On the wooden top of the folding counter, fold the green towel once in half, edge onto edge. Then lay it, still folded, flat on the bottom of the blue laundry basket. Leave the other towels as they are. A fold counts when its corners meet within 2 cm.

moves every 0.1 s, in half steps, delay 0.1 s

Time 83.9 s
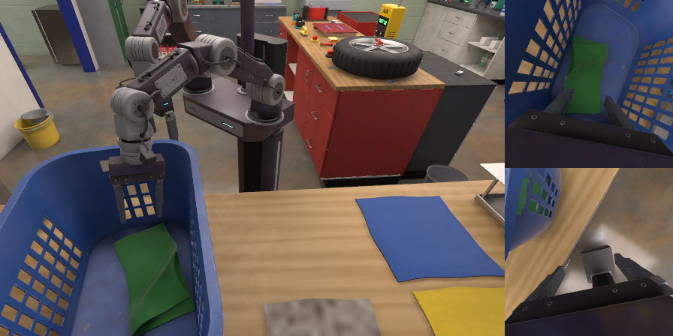C539 R428621433500600500424500565110e435536494 L432629358492596472409482462069e475553428

L500498502500500500521
hold
hold
L500498504
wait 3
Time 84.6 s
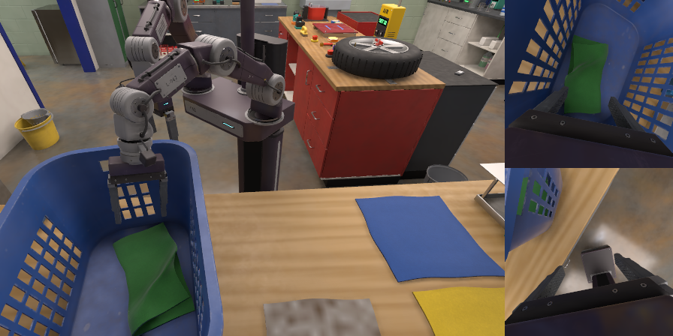C539 R428621433500600500424500565110e435536494 L432629358492596472409482462090e475553428

L503512492496508496495
L504530478493516491487
L507550463489524487500
L508560455485530485492
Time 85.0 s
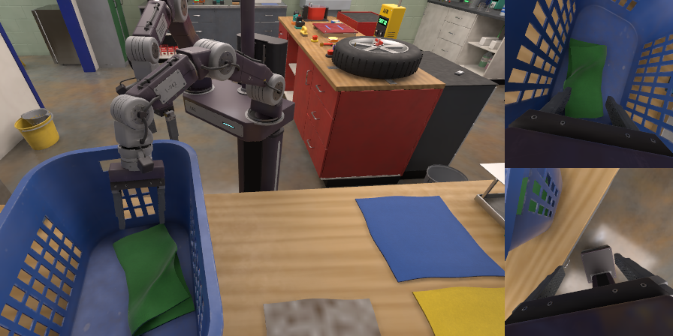C539 R428621433500600500424500565110e435536494 L433635354495595468405485472077e474558425

L510566451483534483500
L510566449482534481493
L510562451484532481500
L508558457485530483500
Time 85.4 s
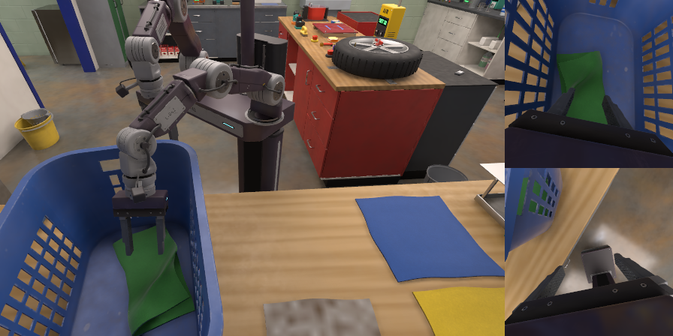C539 R428621433500600500424500565110e435535494 L435650343498591459400497497062e472569421

L505546469487522489500
L503530484492512495500
L501520494
L502518498498502500497
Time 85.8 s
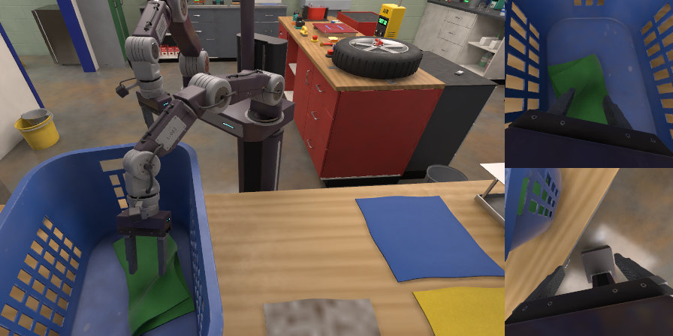C539 R428621433500600500424500565110e435535494 L436658338498589454400502508062e471575418

L502518500498502500497
L500518500
L500518502500500500500
L500518502
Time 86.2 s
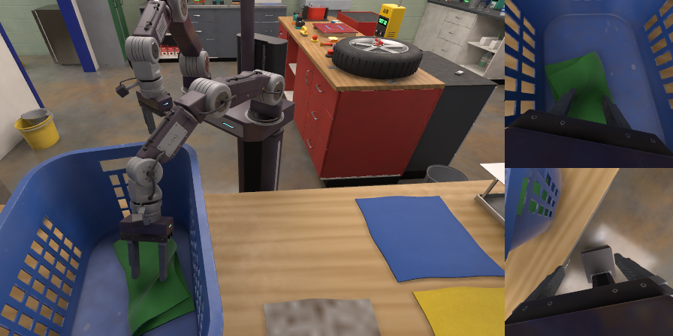C539 R428621433500600500424500565110e435535494 L436662337498589454400502509059e471578418

L500518502
L500518502
hold
hold
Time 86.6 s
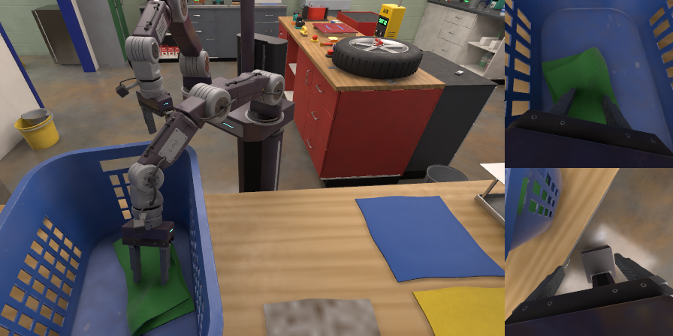C539 R428621433500600500424500565110e435535494 L436665337498589454400502508059e471581417

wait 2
L500502502
L502502502500500500508
L504502502
L508502501500500500514
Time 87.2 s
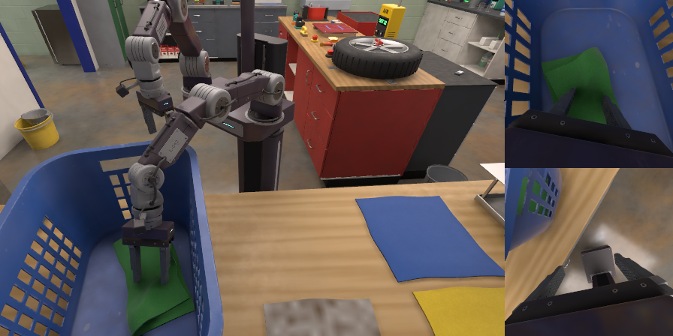C539 R428621433500600500424500565110e435536494 L436665337498589454400502509059e471581417

L510502503
L510502503502500500507
L510502503
L512502501502500500507
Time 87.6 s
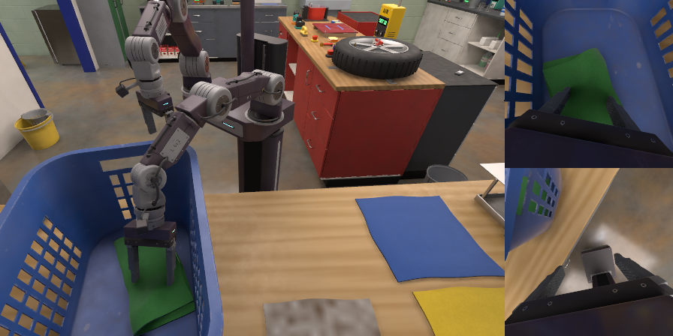C539 R428621433500600500424500565110e435536494 L437665337497589454400502509080e472580417

L512502501
L510502503
L506502503
hold
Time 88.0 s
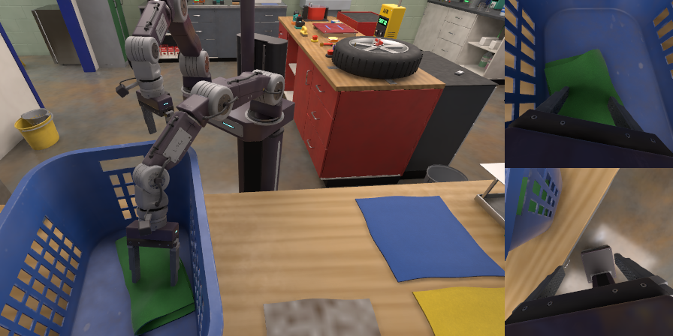C539 R428621433500600500424500565110e435536494 L439665337497589454400501509087e473579417

hold
L502488504
L502474506
L501464508500498500500
